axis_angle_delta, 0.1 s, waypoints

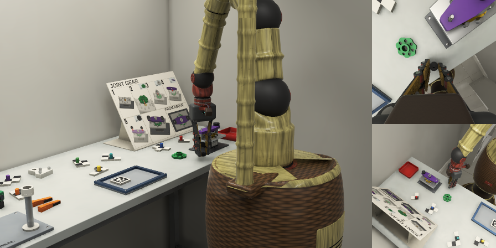R 447 -205 38, 0 0 -100, -53 -85 0, 23. Camera -708 1163 599, 65 -72 -25, -74 -67 -1

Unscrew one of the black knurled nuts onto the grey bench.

position: -0.1 0.0 -1.6; rotation: -0.13 -0.06 -0.99 2.6; gripper: 1.4
